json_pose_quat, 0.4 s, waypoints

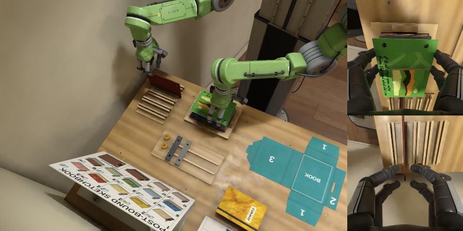R 398 -311 157, 0 0 -100, 98 21 0, 20, tips 19 -18 147, 18 18 146, -18 18 146, -18 -18 146. L 341 -1 69, 2 2 -100, 98 22 2, 102, tips 18 59 147, 18 -59 147, -18 -59 147, -18 59 147. Base. Camera 779 252 1014, -28 -36 -89, -66 75 -9
{"right": {"position": [0.398, -0.311, 0.157], "rotation": [0.001, -0.627, -0.779, 0.000], "gripper": 0.020, "thumb": [0.019, -0.018, 0.147], "index": [0.018, 0.018, 0.146], "middle": [-0.018, 0.018, 0.146], "ring": [-0.018, -0.018, 0.146]}, "left": {"position": [0.341, -0.001, 0.069], "rotation": [0.001, 0.626, 0.780, 0.012], "gripper": 0.102, "thumb": [0.018, 0.059, 0.147], "index": [0.018, -0.059, 0.147], "middle": [-0.018, -0.059, 0.147], "ring": [-0.018, 0.059, 0.147]}, "base": [0.000, 0.000, 0.000]}

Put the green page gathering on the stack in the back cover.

{"right": {"middle": [-0.018, 0.018, 0.147]}, "left": {"position": [0.342, -0.002, 0.062], "rotation": [0.002, 0.626, 0.779, 0.012], "gripper": 0.087, "thumb": [0.018, 0.043, 0.149], "index": [0.018, -0.033, 0.148], "middle": [-0.018, -0.032, 0.148], "ring": [-0.018, 0.031, 0.148]}}
